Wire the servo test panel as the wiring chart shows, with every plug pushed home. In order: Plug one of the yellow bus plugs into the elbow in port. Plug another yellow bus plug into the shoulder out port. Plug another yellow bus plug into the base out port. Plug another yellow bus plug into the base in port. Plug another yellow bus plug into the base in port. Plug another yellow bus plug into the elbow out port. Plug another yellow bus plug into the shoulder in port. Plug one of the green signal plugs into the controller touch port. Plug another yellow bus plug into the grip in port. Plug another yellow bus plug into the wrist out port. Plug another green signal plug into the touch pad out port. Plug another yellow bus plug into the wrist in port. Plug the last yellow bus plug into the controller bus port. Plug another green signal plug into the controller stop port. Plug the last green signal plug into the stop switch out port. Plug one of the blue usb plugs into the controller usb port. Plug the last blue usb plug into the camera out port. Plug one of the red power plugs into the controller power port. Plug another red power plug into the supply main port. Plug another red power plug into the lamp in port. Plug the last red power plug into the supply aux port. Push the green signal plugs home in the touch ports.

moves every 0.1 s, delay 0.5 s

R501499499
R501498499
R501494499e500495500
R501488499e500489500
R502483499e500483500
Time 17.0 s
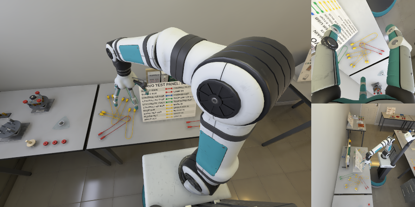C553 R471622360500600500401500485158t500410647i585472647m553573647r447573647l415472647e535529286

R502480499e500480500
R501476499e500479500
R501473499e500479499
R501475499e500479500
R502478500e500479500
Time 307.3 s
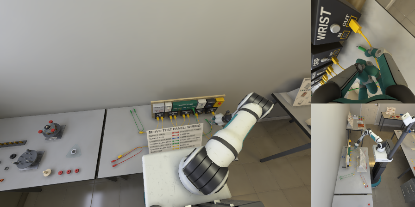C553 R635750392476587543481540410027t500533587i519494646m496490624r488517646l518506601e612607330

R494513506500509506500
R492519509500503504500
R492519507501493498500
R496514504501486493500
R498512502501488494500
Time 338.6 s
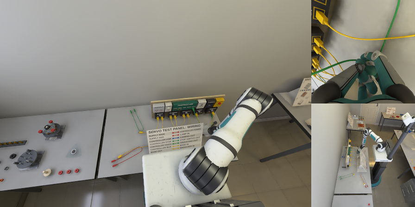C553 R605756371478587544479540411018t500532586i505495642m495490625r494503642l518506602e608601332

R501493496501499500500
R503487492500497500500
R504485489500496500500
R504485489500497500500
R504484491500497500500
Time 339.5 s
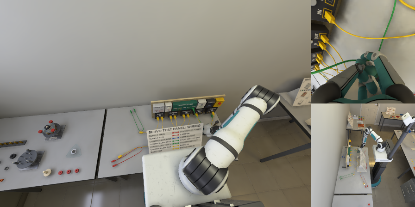C553 R606750368476587544482541410018t500532586i505495642m495490625r494503642l518506602e610595330

R502483495
R502482496500499500500
R501482496500499500500
R501482496
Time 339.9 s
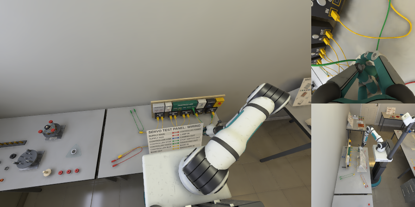C553 R608744365474587543486540410018t500532587i505495642m495490625r494503642l518506602e610589326

R501482496500501500500
R501481497500502500500
R500482497500502501500
R500482497500503501500
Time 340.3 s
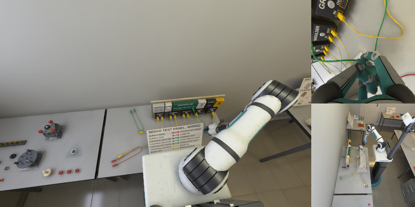C553 R609736363474587543488541410018t500532586i505495642m495490625r494503642l518506602e610582323

R501482498500504501500
R501482498500505500500
R500484497500504500500
R500490498500503501500
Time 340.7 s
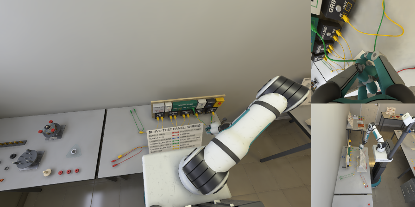C553 R610728362475587543487541410018t500532587i505495642m495490625r494503642l518506602e608575320

hold
R499500499500500500500
hold
R499499499
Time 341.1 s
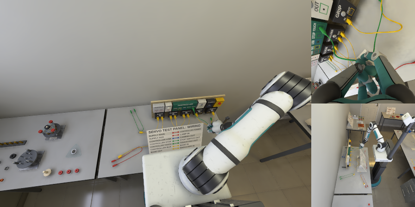C553 R611721361477586545481541411018t500532586i505495642m495490625r494503642l518506602e605568317

hold
hold
hold
R499493501
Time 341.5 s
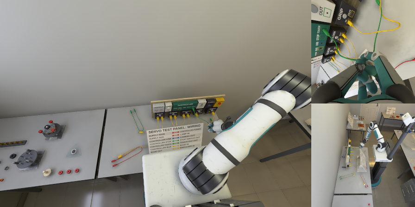C553 R611718361477586545479541411018t500532586i505495642m495490625r494503642l518506602e604566316

R498486501499500500500
R497484501
R498484502499501500500
R498484502
R497484502
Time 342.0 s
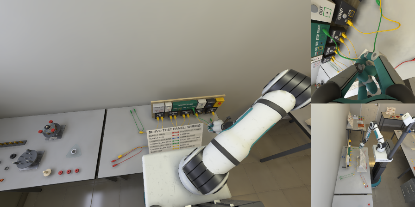C553 R611718361477586545479541411018t500532586i505495642m495490625r494503642l518506602e604566316

R497484503
R497484504501500501500
R496485504
R496485504
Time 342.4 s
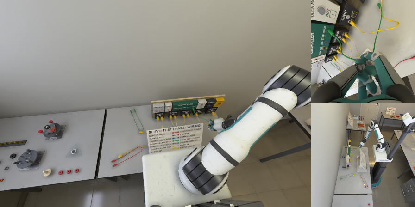C553 R610712362478587544478540411018t500532586i505495642m495490625r494503642l518506602e601561315

R496485504
R496485505
R496485505501499500500
R496485506
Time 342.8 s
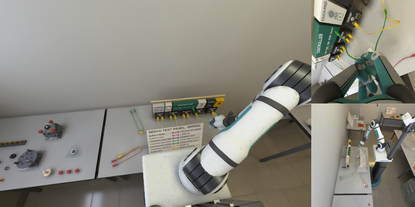C553 R609706363477587544478540411018t500532587i505495642m495490625r494503642l518506602e597556313

R496486506
R496486506
R495487506
R495487507500499499500
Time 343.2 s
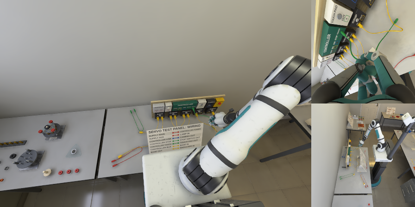C553 R608699365477587545478540411018t500532586i505495642m495490625r494503642l518506602e592551311

R495487507
R494486507
R494487507
R496488506
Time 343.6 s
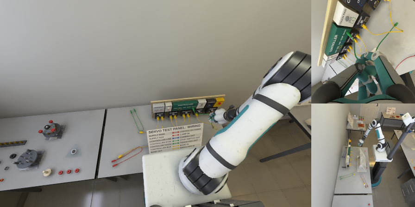C553 R606693368477586545478541411018t500532587i505495642m495490625r494503642l518506602e588548310

R498492503
R499496500
hold
hold
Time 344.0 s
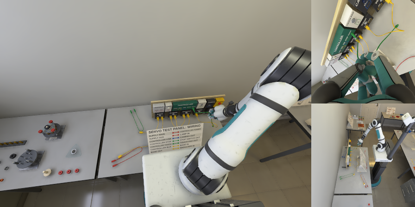C553 R604688372477587545479541411018t500532586i505495642m495490625r494503642l518506602e584545309

hold
hold
hold
hold
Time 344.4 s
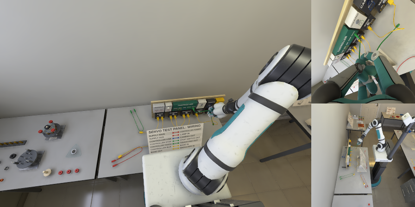C553 R603685374477587545479541411018t500532587i505495642m495490625r494503642l518506602e582543308

hold
hold
hold
R499499499500501500500
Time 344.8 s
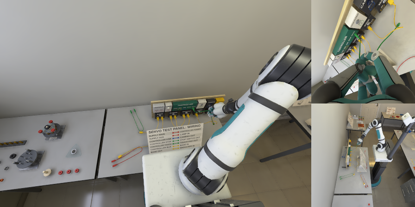C553 R603685374477586545479541411018t500532586i505495642m495490625r494503642l518506602e582543308

R496499499
R494498498501502500500
R494498498501502500500
R494499498500502500500
